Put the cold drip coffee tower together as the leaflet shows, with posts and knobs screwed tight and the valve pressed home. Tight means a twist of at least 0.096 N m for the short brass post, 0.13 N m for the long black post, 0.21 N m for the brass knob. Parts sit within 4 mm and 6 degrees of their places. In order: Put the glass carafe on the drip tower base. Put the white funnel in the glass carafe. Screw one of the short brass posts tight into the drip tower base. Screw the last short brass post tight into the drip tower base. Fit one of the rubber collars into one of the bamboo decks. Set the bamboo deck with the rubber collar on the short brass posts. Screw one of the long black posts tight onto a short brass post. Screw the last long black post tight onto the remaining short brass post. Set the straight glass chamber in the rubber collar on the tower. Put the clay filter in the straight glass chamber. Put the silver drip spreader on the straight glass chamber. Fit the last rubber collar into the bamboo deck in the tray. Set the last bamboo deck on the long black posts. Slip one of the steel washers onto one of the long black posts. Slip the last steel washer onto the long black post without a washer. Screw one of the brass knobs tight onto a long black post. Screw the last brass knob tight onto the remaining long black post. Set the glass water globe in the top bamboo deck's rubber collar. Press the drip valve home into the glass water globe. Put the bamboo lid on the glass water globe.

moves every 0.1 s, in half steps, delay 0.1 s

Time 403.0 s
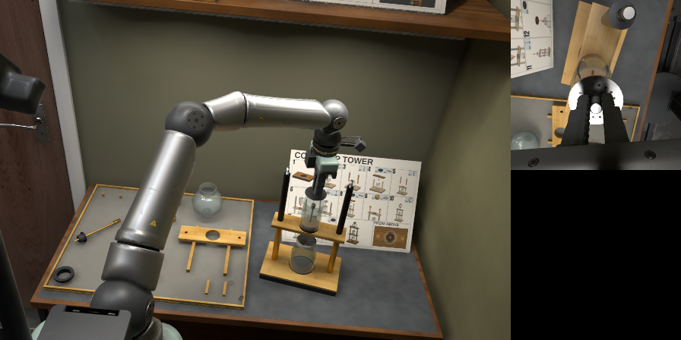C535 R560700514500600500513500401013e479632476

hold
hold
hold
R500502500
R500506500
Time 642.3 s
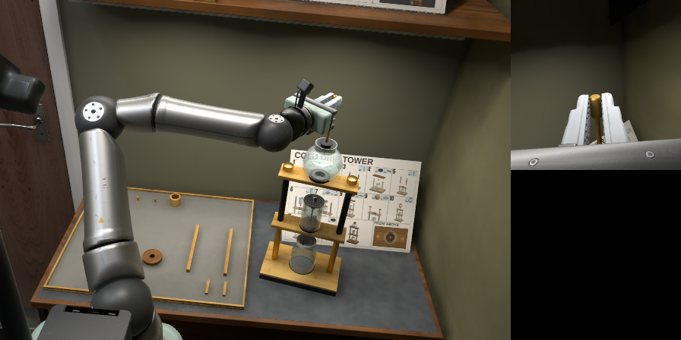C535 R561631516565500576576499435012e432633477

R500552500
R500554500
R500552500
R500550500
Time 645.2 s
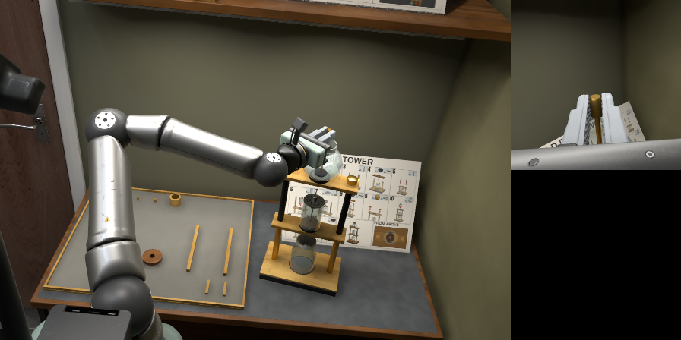C535 R561653516565501576576500435012e434644485

hold
R500500500
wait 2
R500502500
R500506500
hold
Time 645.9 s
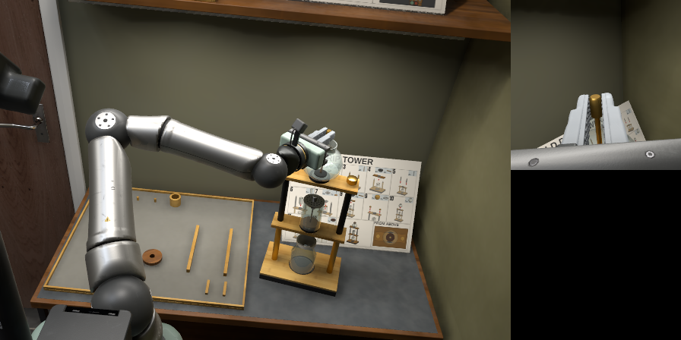C535 R561654516565500576576500435012e434645485

hold
R501506502
R501508502
hold
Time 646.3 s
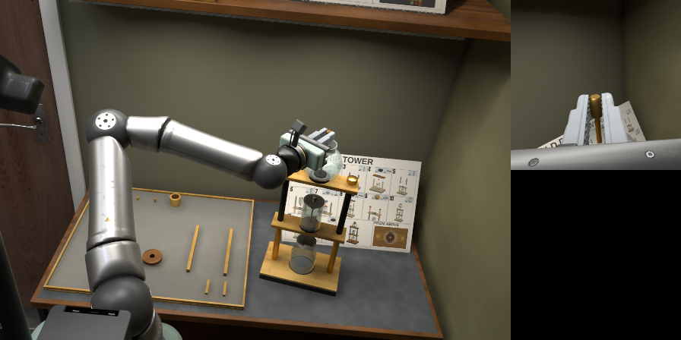C535 R561654516565500576576500435012e434645486

hold
R501510502
R501512502
hold
R501514502
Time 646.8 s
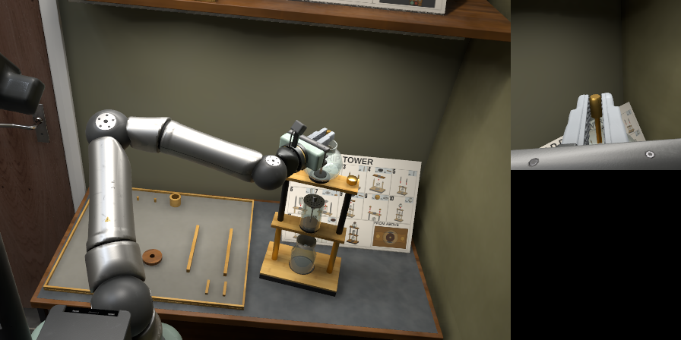C535 R561654516565499576576500435012e434646486

hold
hold
R501516502
R501518502
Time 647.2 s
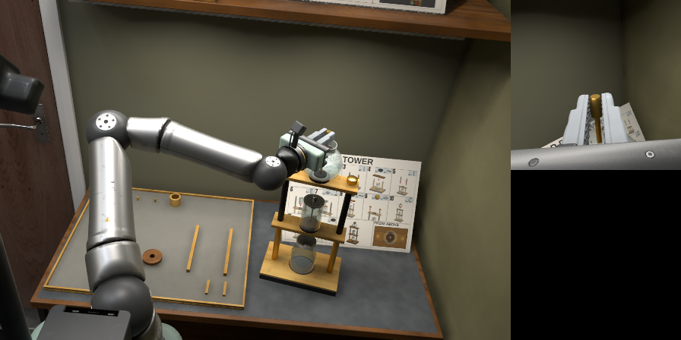C535 R561654516565498576576500435012e434646486

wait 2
R501516502
R501514502
R501510502
R501506502
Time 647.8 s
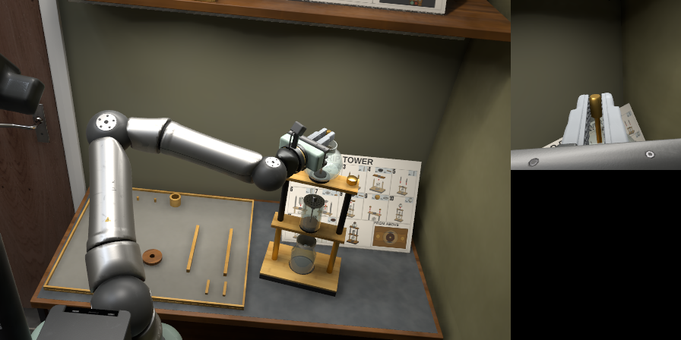C535 R561654516565498576576500435012e434646486

R501502502
R500498500
R500496500
R500494500
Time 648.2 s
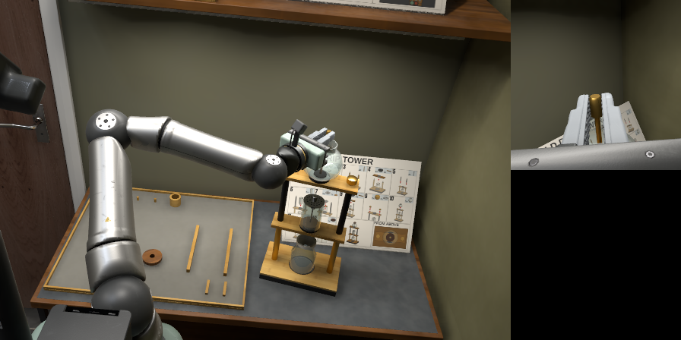C535 R561654516565500576576500435012e434645486

hold
hold
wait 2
R499500498
R500504500
